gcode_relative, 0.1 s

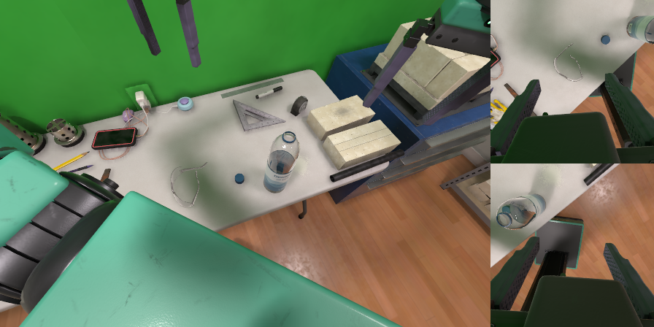R 421 -94 408, 2 3 -100, 4 -100 -3, 80. L 382 300 415, 0 0 -100, 2 -100 0, 80. Camera 114 29 630, 45 21 -87, 42 -91 0

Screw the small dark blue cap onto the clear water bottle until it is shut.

T1 G91 G1 X0.2 Y0.4 Z-7.5 A1.8 B-1.7 C2.8 S80.0
T2 G91 G1 X-7.8 Y5.6 Z-14.0 A0.0 B-0.1 C2.1 S60.0
